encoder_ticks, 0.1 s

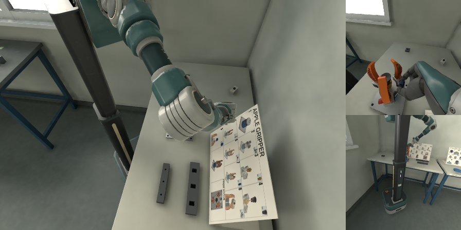R joints -25 75 -20 100 128 -49 -63, 244 -276 951, -43 37 -83, 65 76 0, 7, tips 16 31 125, 16 61 126, 7 45 63, -10 43 56, -22 42 51. Torso joints 915. Base. Camera -123 -705 1653, 31 52 -79, 85 -52 -1
1762,2897,1823,3181,3500,1489,1327,7,16,31,125,16,61,126,7,45,63,-10,43,56,-22,42,51,915,0,0,2048

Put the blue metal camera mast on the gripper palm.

1771,2885,1816,3173,3490,1485,1327,0,17,40,123,17,52,123,7,45,63,-10,43,56,-21,42,51,915,0,0,2048
